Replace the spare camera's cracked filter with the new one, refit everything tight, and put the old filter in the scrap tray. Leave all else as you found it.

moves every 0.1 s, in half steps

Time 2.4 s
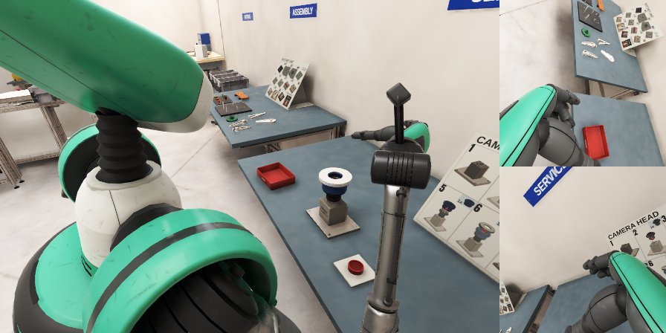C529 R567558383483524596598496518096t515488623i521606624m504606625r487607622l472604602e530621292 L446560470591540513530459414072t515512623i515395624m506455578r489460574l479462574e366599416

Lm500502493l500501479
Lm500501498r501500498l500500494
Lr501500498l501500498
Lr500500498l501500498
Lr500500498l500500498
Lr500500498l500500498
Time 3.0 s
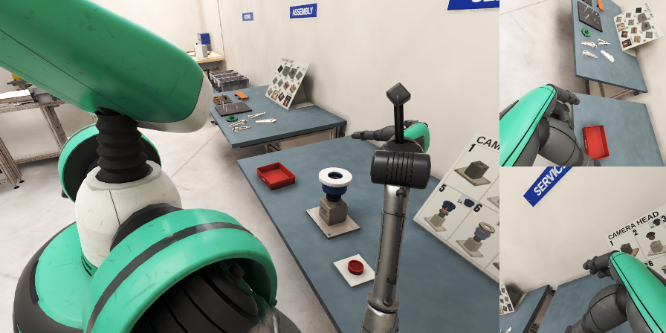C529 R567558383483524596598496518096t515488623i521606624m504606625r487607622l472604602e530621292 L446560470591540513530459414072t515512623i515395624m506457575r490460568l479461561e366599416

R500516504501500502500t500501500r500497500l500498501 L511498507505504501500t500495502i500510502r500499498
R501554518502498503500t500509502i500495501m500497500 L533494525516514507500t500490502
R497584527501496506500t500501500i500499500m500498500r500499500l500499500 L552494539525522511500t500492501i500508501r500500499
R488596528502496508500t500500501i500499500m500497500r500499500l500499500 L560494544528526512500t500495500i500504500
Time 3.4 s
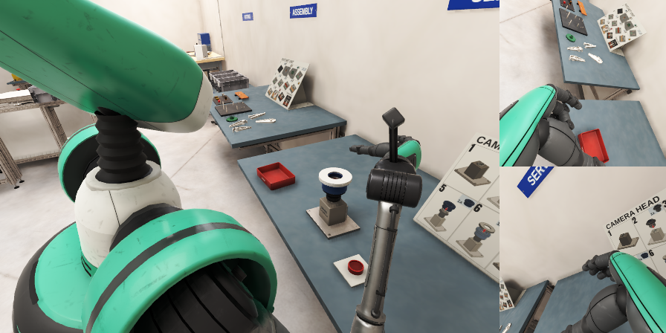C529 R567567386481523595598498520095t515493624i521602625m504604625r488604622l472602603e524625290 L452559474590543509523469408058t515504625i515405626m506457575r490460566l479461560e366596419

R482596522504496507500l500499501 L564498539529526511500t500497500
R479596519504496507500m500499500l501498501 L565502530529526511500i500503500l500499499
R479596519502496508500l500499501 L567508517529524511500t500489501i501511501m500500498r500500498l500499498
R480594521502496508500l500501500 L570512506528524509500t500499500i500501500m500500499r499500500l500500499e504472519
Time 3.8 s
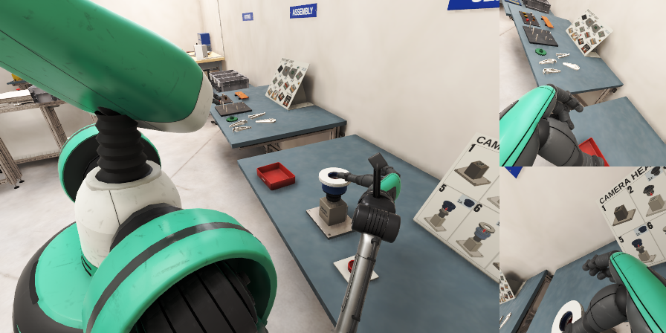C529 R562590391477520595597504523096t515491624i521603625m504603625r488603622l472601604e511632285 L467560481586551501505493400046t515496625i515413626m506457574r490460565l479461559e368590425

R481590527502496508500 L570518497528524509500i500496499r500500501e502472515
R482582533501496506500 L569522488529526511500m500500501r500500501l500500501
R484570541502498503500 L568522482529526511500i500497500
R484558548e482506517 L567524476529524511500
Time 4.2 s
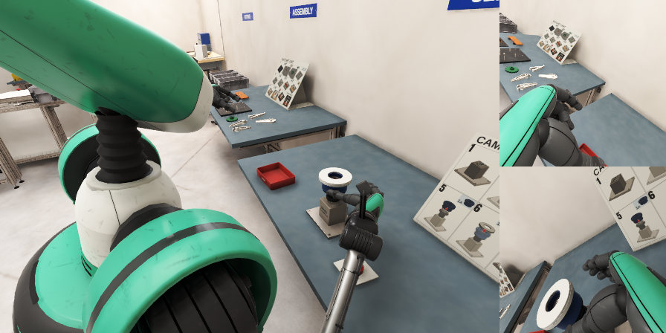C529 R559607399474517595597507525096t515491624i521603625m504603625r488603622l472601604e503635284 L482565478581559497486514402053t515500625i515406625m506457574r490460566l479461560e369584429

R487542542e496502514 L566524471529524511500
R494520522 L565524469529526511500
L562524467529526511500
R499498498 L558524465529526511500
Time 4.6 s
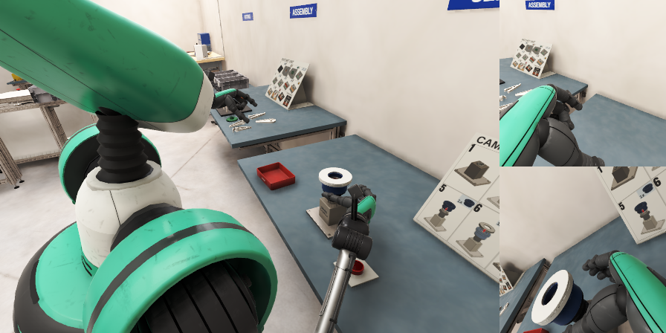C529 R557611403474517595597507525096t515491624i521603625m504603625r488603622l472601604e502635286 L495571472575567496467532411053t515500625i515407626m506457574r490460566l479461560e372577434

L556522461527526510500
L553522460527526510500
L551522460529526511500
L548522459529524511500
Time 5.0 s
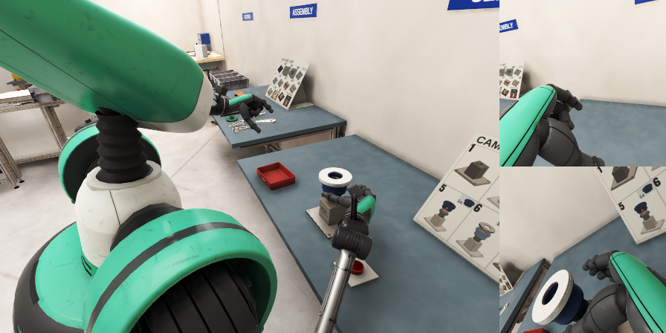C529 R557611403474517595597507525096t515491624i521603625m504603625r488603622l472601604e502635286 L506576464568574497448545427053t515500625i515407626m506457574r490460566l479461560e377569438

L547520457528524512500
L546520460528526512500
L547518466527526510500
L550518471527524510500
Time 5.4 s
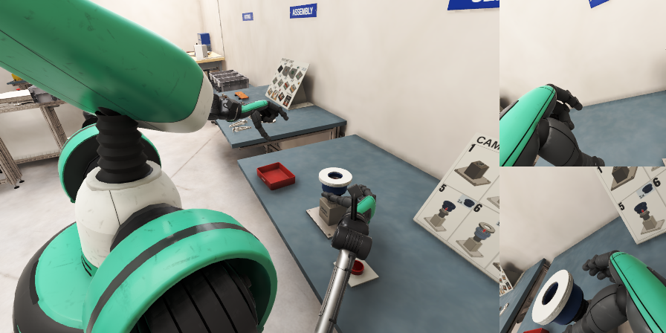C529 R557611403474517595597507525096t515491624i521603625m504603625r488603622l472601604e502635286 L516580456561579501432552448053t515500625i515407626m506457574r490460566l479461560e384559443

L553518476529524511500
L555518480529526511500e562450515
L557516483528526512500e565456513
L558516485527526510500e568458510
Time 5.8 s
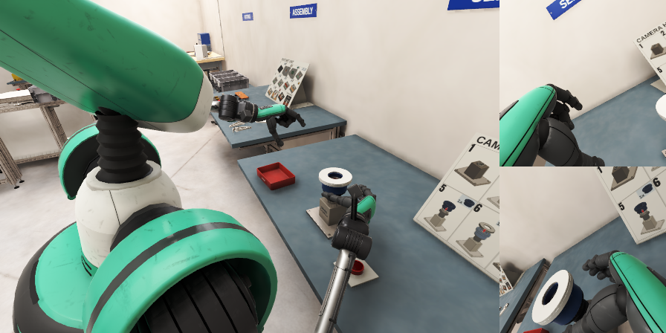C529 R557610403474517595597507525096t515491624i521603625m504603625r488603622l472601604e502635286 L528584453554584507420554474053t515500625i515407626m506457574r490460566l479461560e397548446

L548512487523520508500
R500500500 L524506493512510505500
hold
hold
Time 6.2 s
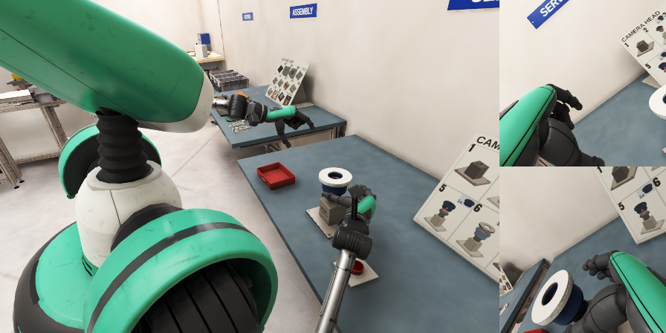C529 R557611403474517595597507525096t515491624i521603625m504603625r488603622l472601604e502635286 L533586451552585510417553484053t515500625i515407626m506457574r490460566l479461560e404543447

L498498501
hold
hold
L500498500
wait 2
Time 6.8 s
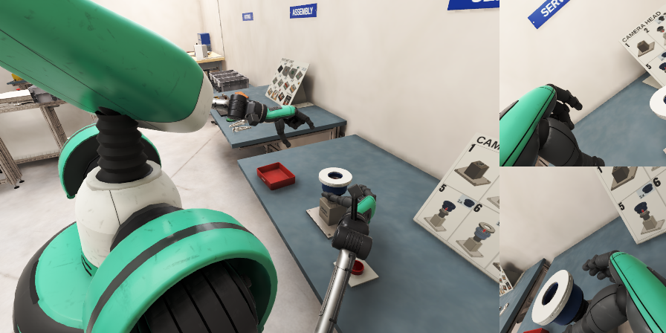C529 R557611403474517595597507525096t515491624i521603625m504603625r488603622l472601604e502635286 L533585452552585510417553483053t515500625i515407626m506457574r490460566l479461560e404543447

hold
hold
L498498504
L493494511500498500500
L489490520501494497500
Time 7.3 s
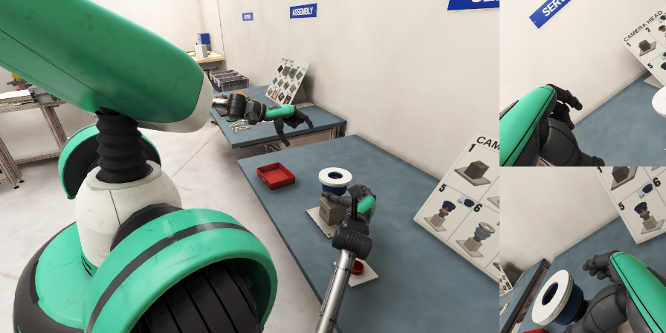C529 R557611403474517595597507525096t515491624i521603625m504603625r488603622l472601604e502635286 L532585453552585511417553483053t515500625i515407626m506457574r490460566l479461560e403543446

L484488528501492497500
L478488533499490498500e478496494
L472482539499490498500e474494492
L468478544498488497500e467500491
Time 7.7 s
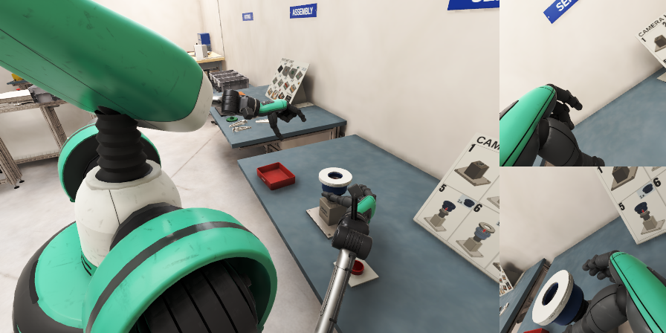C529 R557611403474517595597507525096t515491624i521603625m504603625r488603622l472601604e502635286 L527581461553584514420555477053t515500625i515407626m506457574r490460566l479461560e399543445

L465478548497486495500e467506491
L462478550495484496500e465508490
L458478552494484494500e462512490
L456478548493486492500e459518489
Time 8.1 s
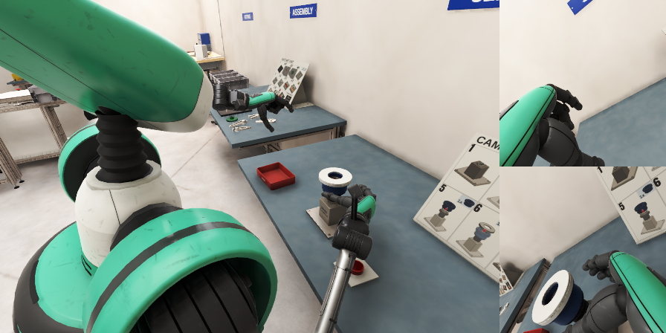C529 R557611403474517595597507525096t515491624i521603625m504603625r488603622l472601604e502635286 L519577470554582517424557467053t515500625i515407626m506457574r490460566l479461560e391545443

L457480545491486492500e462522490
L458482540488486491500e465528490
L463486535487488489500e467532491
L469490527486490487500e473538493
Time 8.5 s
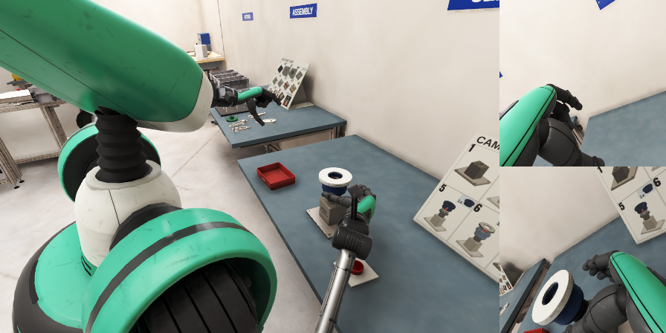C529 R557611403474517595597507525096t515491624i521603625m504603625r488603622l472601604e502635286 L510573479560579515434559454053t515500625i515407626m506457574r490460566l479461560e383551441

L476492518484494488500e478540494
L484498512484496488500e487548498
L494502506485498490500e496548500
L502508496484500493500e499546503
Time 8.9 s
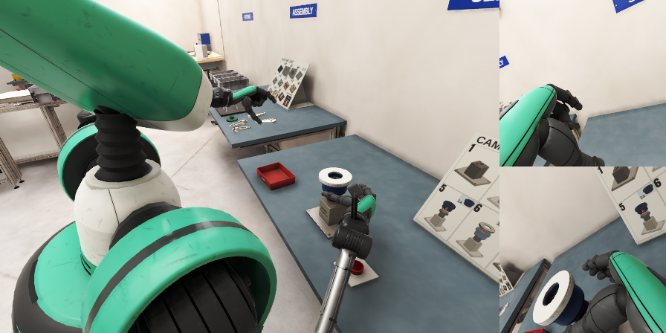C529 R557610403474517595597507525096t515491624i521603625m504603625r488603622l472601604e502635286 L507573481566575507440559446053t515500625i515407626m506457574r490460566l479461560e380561441

Re501508502 L510516490486504496500e511548507
L522516485488506500500e519546510
L530514480490508503500e530544513
L533522474494508510500e538538515
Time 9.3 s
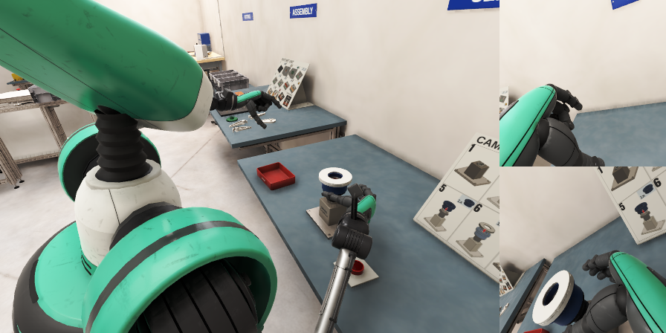C529 R557610403474517595597507525096t515491624i521603625m504603625r488603622l472601604e502635286 L512577477565576498437553444053t515500625i515407626m506457574r490460566l479461560e384571443

L536526470499510514500e544532516
L541522467503512517500e547522517
L543520462504516519500e549514518
L542512457506516519500e551504517
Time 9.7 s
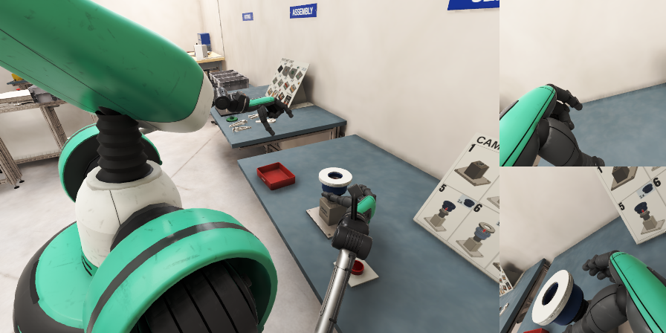C529 R557611403474517595597507525096t515491624i521603625m504603625r488603622l472601604e502635286 L521583470554584493425545451053t515500625i515407626m506457574r490460566l479461560e394576446

L539510455509516520500e550498515
L536502454513518518500e549490513
L532502454513518518500e548490512
L529500458513516518500e547488510
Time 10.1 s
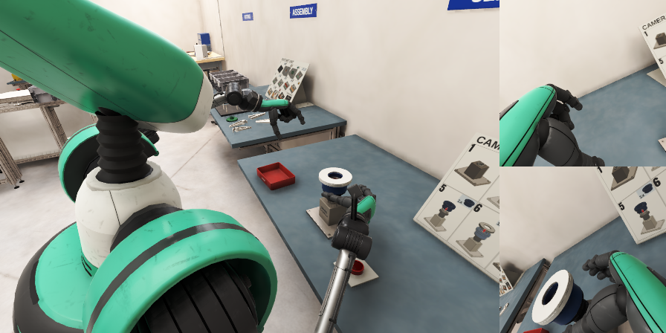C529 R557611403474517595597507525096t515491624i521603625m504603625r488603622l472601604e502636286 L528584460541591495414537465053t515500625i515407626m506457574r490460566l479461560e405574449

L525498463514514517500e543484507
L521496468513512515500e538480506
L515494473512512514500e532480504
L510496478511510512500e527482503
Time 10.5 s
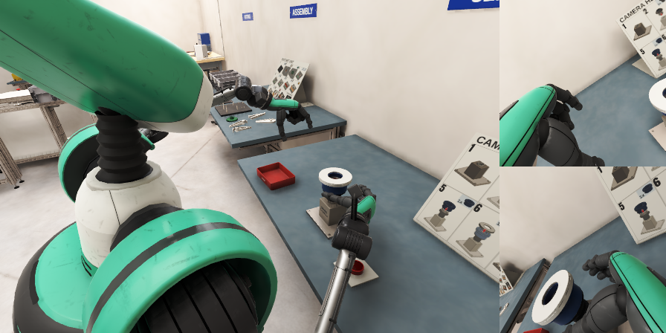C529 R557611403474517595597507525096t515491624i521603625m504603625r488603622l472601604e502635286 L532583454530595501408530476053t515500625i515407626m506457574r490460566l479461560e413571451

L509496483510508510500e524484502
L506496487508506507500e517486502
L506496490506504506500e510490501
L503496494
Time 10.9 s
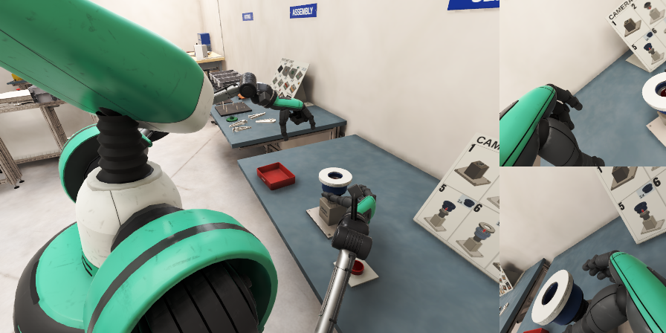C529 R557611403474517595597507525096t515491624i521603625m504603625r488603622l472601604e502636286 L533583452526597505405526481053t515500625i515407626m506457574r490460566l479461560e416568451

hold
hold
hold
R495504519e509496508
R488508539e516494516
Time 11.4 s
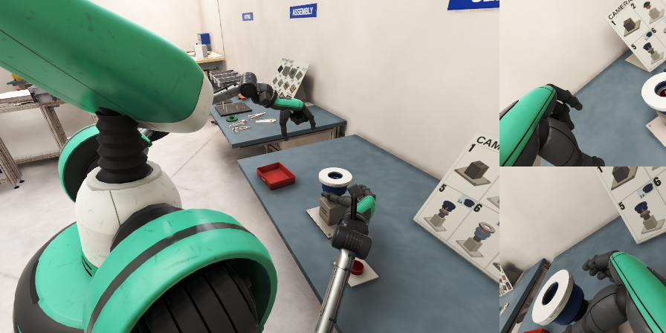C529 R557611405474517595597507525096t515491624i521603625m504603625r488603622l472601604e503635287 L533583452525597505405526481053t515500625i515407626m506457574r490460566l479461560e417568451

R487508546e521494520
R489508541e520494519
R490506538e519494517
R489506534e517494518 L499498498
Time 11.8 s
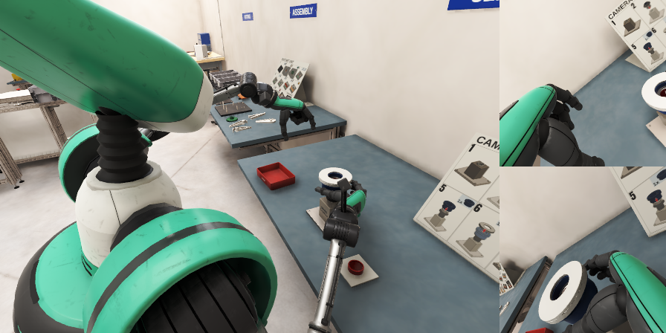C529 R555613413474517595597507525096t515491624i521603625m504603625r488603622l472601604e507634291 L533583452525597505405526481053t515500625i515407626m506457574r490460566l479461560e417568451

R493502520e509496511
R498500508
hold
hold
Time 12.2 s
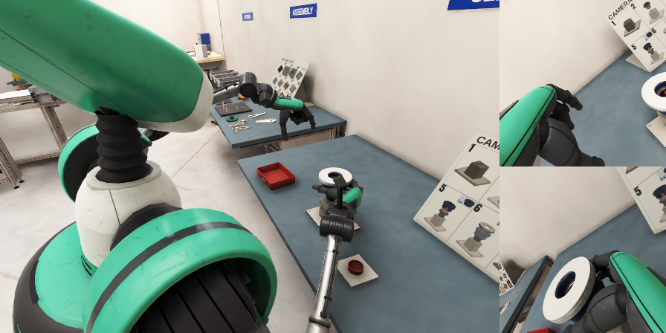C529 R554613417474517595597507525096t515491624i521603625m504603625r488603622l472601604e508633292 L533583452525597505405526481053t515500625i515407626m506457574r490460566l479461560e417567451

Rt502507501i500495501
Rt503519501i500487502
Rt503519500i501480503
Rt502513499i501480501
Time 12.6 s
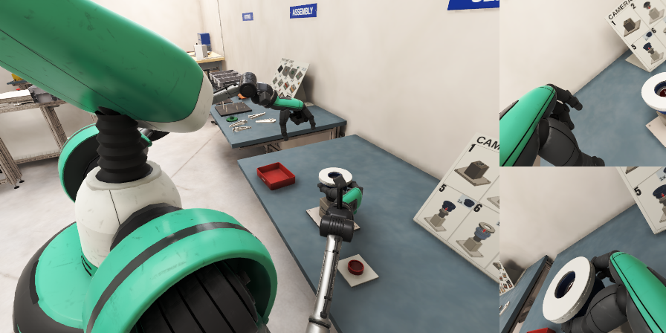C529 R554613417474517595597507525073t518508625i522588627m504603625r488603622l472601604e508633292 L533583452525597505405526481053t515500625i515407626m506457574r490460566l479461560e417568451

Rt501508499i500481500
Rt501512499i500481499
Rt502517498i500481499
Rt502522497i500481498
Rt502527496
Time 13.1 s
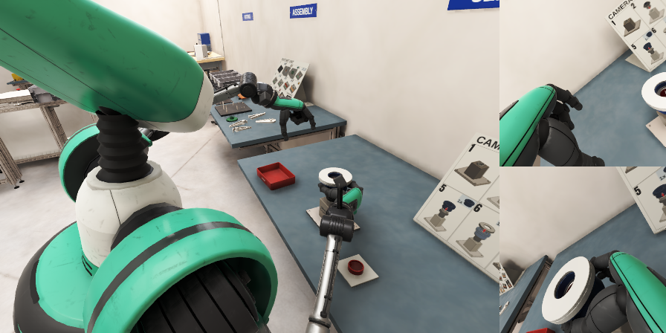C529 R554613417474518595597507525071t519508624i523585627m504603625r488603622l472601604e508633292 L533583452525597505405526481053t515500625i515407626m506457574r490460566l479461560e417568451

Rt502531495
Rt503534495
hold
hold
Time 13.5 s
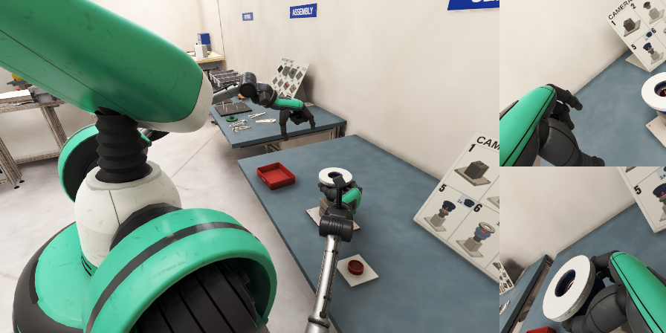C529 R553613417474517595596507525069t519511625i524588627m504603625r488603622l472601604e508633292 L533583452525597505405526481053t515500625i515407626m506457574r490460566l479461560e417568451

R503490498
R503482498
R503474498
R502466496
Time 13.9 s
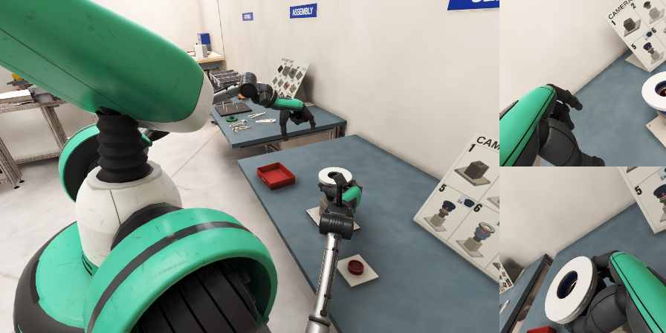C529 R553612417474518595596508525069t514511625i523588627m504603625r488603622l472601604e508633293 L533583452525597505405526481053t515500625i515407626m506457574r490460566l479461560e417568451

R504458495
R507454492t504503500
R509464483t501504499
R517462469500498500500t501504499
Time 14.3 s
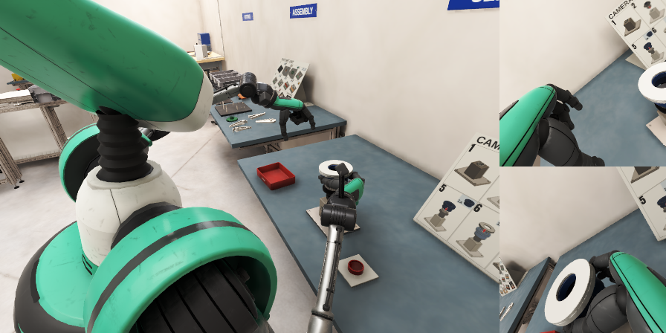C529 R554604416474517595596507525073t516505624i524583627m504603625r488603622l472601604e510633294 L533583452525597504405526481053t515500625i515407626m506457574r490460566l479461560e417567451

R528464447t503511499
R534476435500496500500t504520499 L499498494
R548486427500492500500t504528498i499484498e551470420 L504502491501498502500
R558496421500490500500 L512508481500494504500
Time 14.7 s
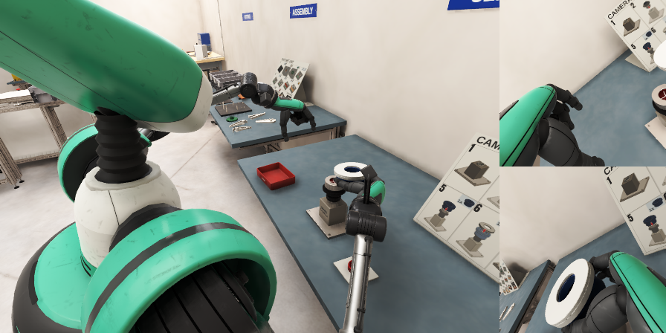C529 R563600401470518594595507529071t517507624i524583627m504603625r488603622l472601604e518629282 L534583451524597505405525480053t515500625i515407626m506457574r490460566l479461560e417568451

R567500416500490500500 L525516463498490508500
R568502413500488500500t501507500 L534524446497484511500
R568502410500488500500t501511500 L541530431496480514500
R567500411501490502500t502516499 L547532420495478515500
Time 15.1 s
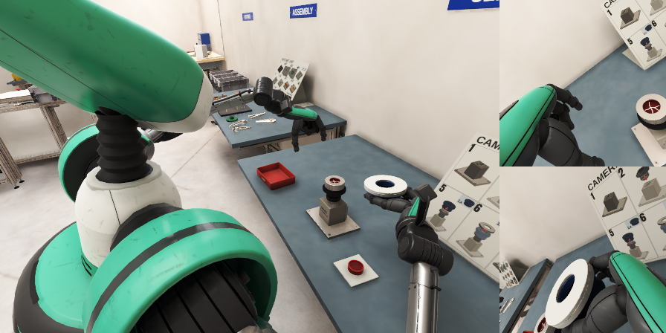C529 R577601383463518591593507536072t517505624i524582627m504603625r488603622l472601604e527617263 L541589438516599504407516468053t515500625i515407626m506457574r490460566l479461560e428568450

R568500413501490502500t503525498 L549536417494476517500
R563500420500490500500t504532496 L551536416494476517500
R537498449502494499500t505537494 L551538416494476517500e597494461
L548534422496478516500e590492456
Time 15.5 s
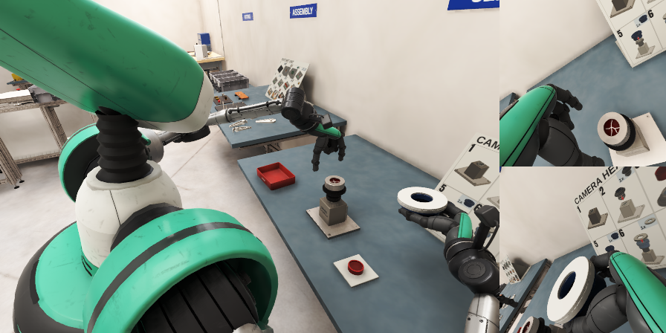C529 R587601369458517589591507541068t517512624i525587627m504603625r488603622l472601604e528612256 L552597421503600501413503452053t515500625i515407626m506457574r490460566l479461560e449568444

R499498498 L528520452499486510500
L508508482
hold
hold
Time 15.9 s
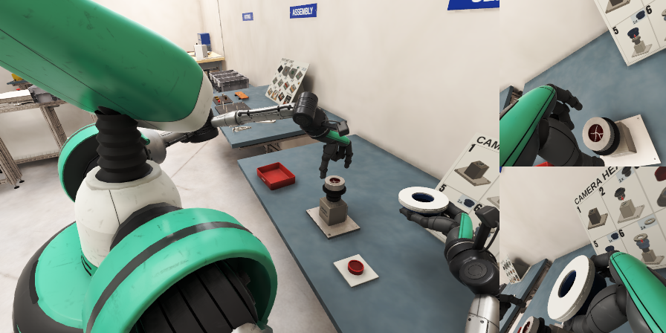C529 R587601369458517589591507541068t517513625i525589626m504603625r488603622l472601604e528612256 L554599417500600501415500448053t515500625i515407626m506457574r490460566l479461560e457567440

R498498501
hold
L500498500
R498498501
hold
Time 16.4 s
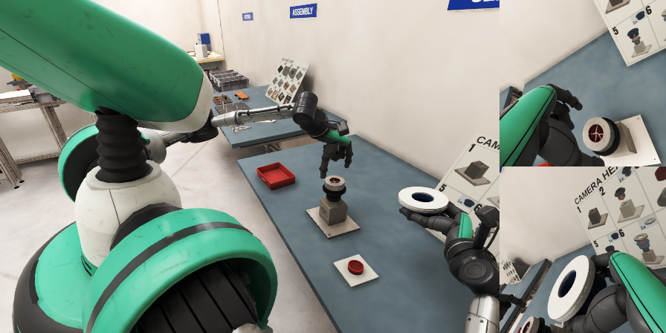C529 R587601370458517589591507541068t517513625i525589626m504603625r488603622l472601604e528612256 L554599417500600501415500448053t515500625i515407626m506457574r490460566l479461560e457567440

R498498501
hold
hold
L502518503t500496500i500505500
L504538507t500490500i500511500
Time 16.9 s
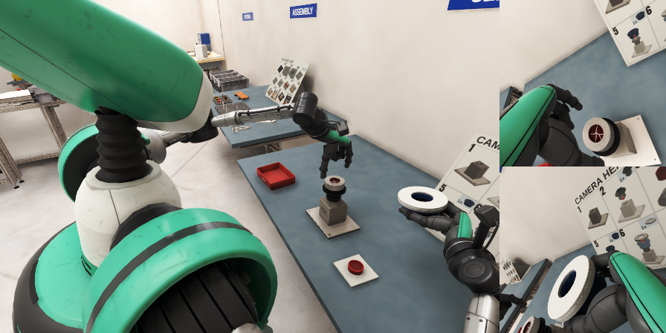C529 R587601370458517589591507541068t517513625i525589626m504603625r488603622l472601604e528612256 L554600417500600501415500448052t515499625i515408626m506457574r490460566l479461560e456568440

L501550506t500490500i500511500
L501548502t500490500i500511500
L499532498t500491500i500505500
L499514498t500493500i500501500
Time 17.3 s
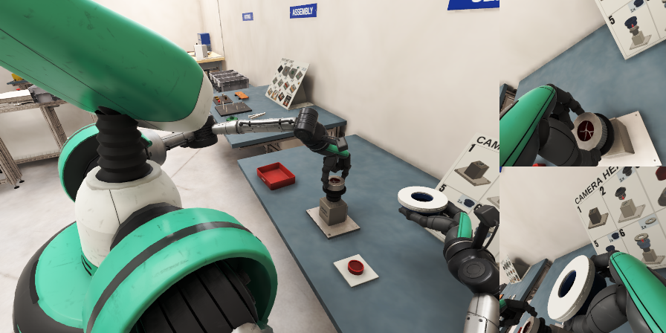C529 R587601370458517589591507541068t517513625i525589626m504603625r488603622l472601604e528612256 L555609418500600501414500448034t515487625i515420626m506457574r490460566l479461560e456572440

Lt500496499i500508499m500500499r500500499l500500499
Lt501488498i502518497m500500497r500500497l500500497
Lt502481497i503525495l501500497
Li502523496m500500497r500500497
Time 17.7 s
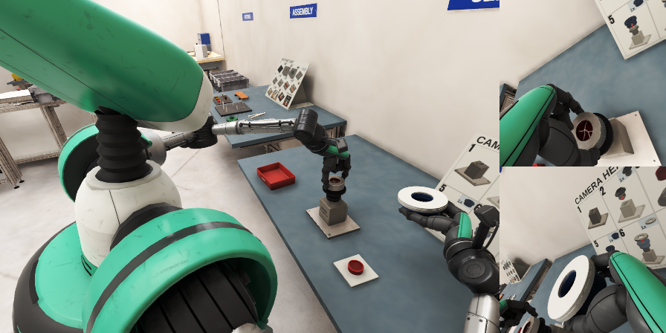C529 R587601370458517589591507541068t517513625i525589626m504603625r488603622l472601604e528612256 L555610417500600501414500448032t515486624i515421625m506457572r490460564l478461558e456573440

L497500499t502477496i502525495m500500497r500500497l501499498
Lm500500497r500500497l501500498
L497500499500494500500m500500497r500500497l500500498
L498502501498458501500m500500497r500500497l500500498
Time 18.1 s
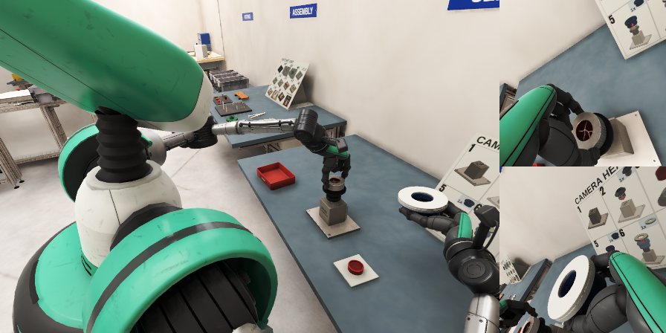C529 R587601370458517589591507541068t517513625i525589626m504603625r488603622l472601604e528612256 L555610417500600501415500448032t515486624i515422625m506456569r490460561l479460555e456573440

L498502501498418501500e554490465
L500502500501396502500m500500497r500499498l500499498
L500502500502400503500
L497502499502436503500
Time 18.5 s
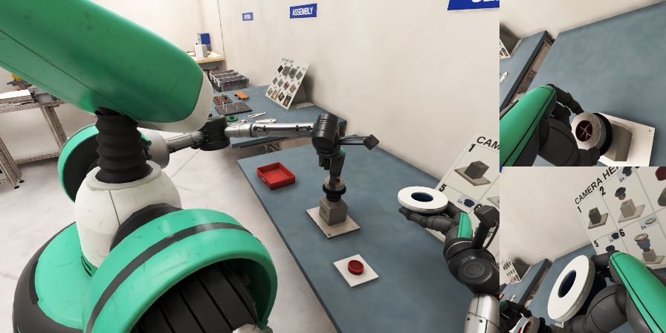C529 R587601370458517589591507541068t517513625i525589626m504603625r488603622l472601604e528612256 L555610418500600500464500407032t515486624i515422625m506456564r490460558l479459552e468572431

L497502499501474502500m500499498r499499499l500499499
hold
hold
L514502504500506500500t501483498i502519497r500499499
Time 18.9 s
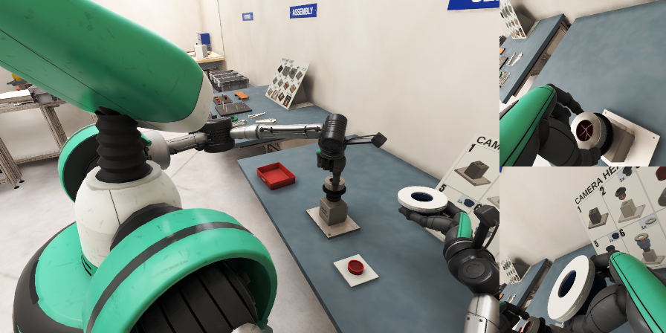C529 R587601370458517589591507541068t517513625i525589626m504603625r488603622l472601604e528612256 L555610418500600500475500403032t516486624i515422625m506455563r490459557l478458551e470572428

L529502511500514500500t500494500i501506500r501500500
L541502520500518500500t502499500i501498500r500501500
L548502532501516497500t504497500i500495500
L541502543502516499500t499497500i499493500
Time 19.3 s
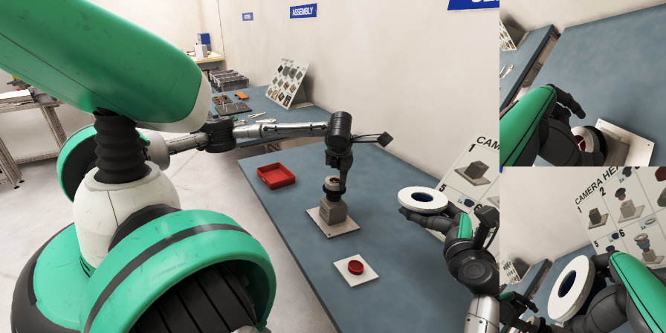C529 R587601369458517589591507541068t517513625i525589626m504603625r488603622l472601604e528612256 L562610420499600500464500407039t519493625i515423625m506455563r490459557l478458551e472571426

L527500547502516499500t497497500i500496500e496492505
L507498544499518498500t495500500i500494500m500501502r500500501l500501501e483492519
L490498543499518498500t494503500i500493500m500501506r500500502
L476498534501518497500t491506499m500501508r500499505l501502505
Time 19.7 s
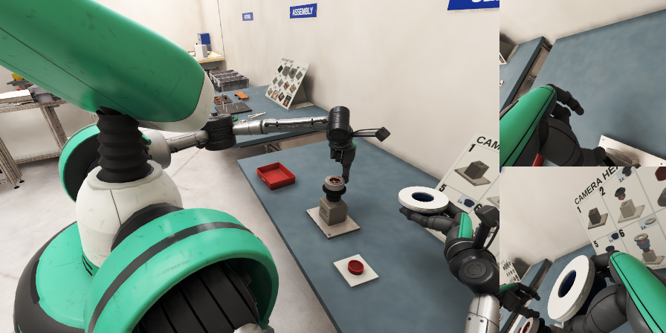C529 R587601370458517589591507541068t517513625i525589626m504603625r488603622l472601604e528612256 L565610430499600500454500411037t523488625i515415625m506456565r490460558l478459552e470570429

L464498521502518499500t488508499m500500506r500500504l500500504
L457500501500520500500t488512499m500500505l500501503
L456500484500520500500t491515499r500500502l500500502
L467498466499518498500t498515499m500500502r500500502
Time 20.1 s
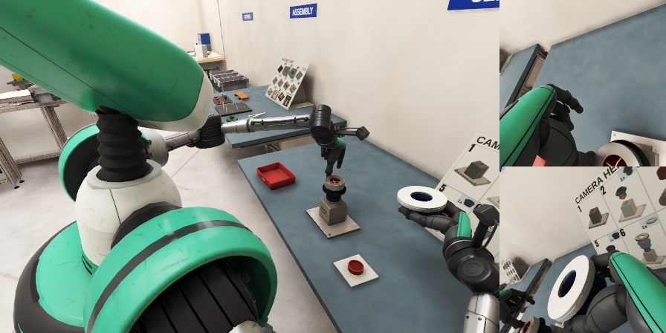C529 R587601370458517589591507541068t517513625i525589626m504603625r488603622l472601604e528612256 L557610432500600500443500418042t508491624i515413625m506457573r490460562l478460557e461571436

L479498455500518500500t502511499m500500501r500500502l501500502
L495498450500518500500t505506500r500500502
L510496453500516500500t506502500r500500502e510494494
L525496458500516500500t506499501r500500502l500500501
